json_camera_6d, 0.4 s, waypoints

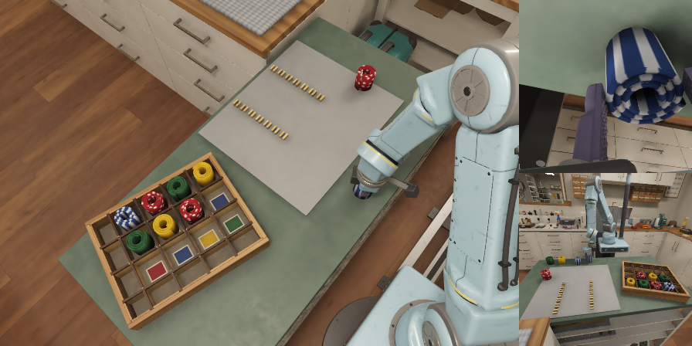R 259 44 913, 8 44 90, 22 -88 41, 52. Base. Camera 910, -7 -44 -89
{"arm": {"position": [0.259, 0.044, 0.913], "rotation": [-0.973, -0.164, 0.163, 0.218, -0.884, 0.414], "gripper": 0.052}, "base": [0.000, 0.000, 0.000]}

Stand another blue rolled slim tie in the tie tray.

{"arm": {"position": [0.258, 0.040, 0.905], "rotation": [-0.973, -0.164, 0.164, 0.218, -0.884, 0.414], "gripper": 0.047}, "base": [0.000, 0.000, 0.000]}
